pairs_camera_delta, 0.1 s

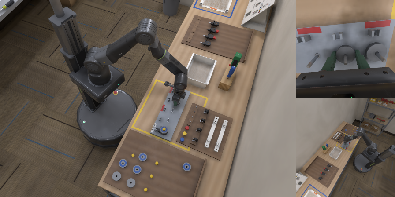R 191 17 1589, 0 51 86, 40 -79 46, 49. Base. Camera 2189, 0 -50 -86

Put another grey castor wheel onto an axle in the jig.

position x=-1 y=+0 z=+3 rotation rx=+0.0 ry=-0.1 rz=+0.1 grip=+12 | base forward=+0 left=+0 turn_left=+0.0
